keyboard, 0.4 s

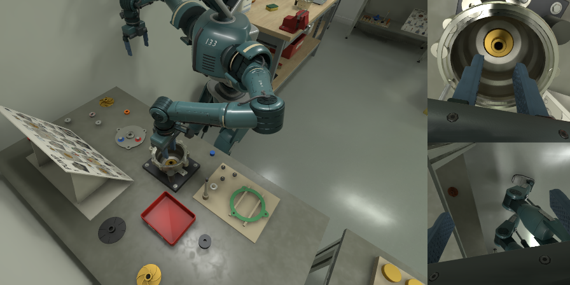R -352 597 1094, 0 100 0, 51 0 86, 110. L -124 662 491, 0 100 1, -49 1 -87, 34. Base. Camera 777, 5 77 63, 100 -6 0

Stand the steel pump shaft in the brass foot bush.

L> d44 r51 s40 q10 x8
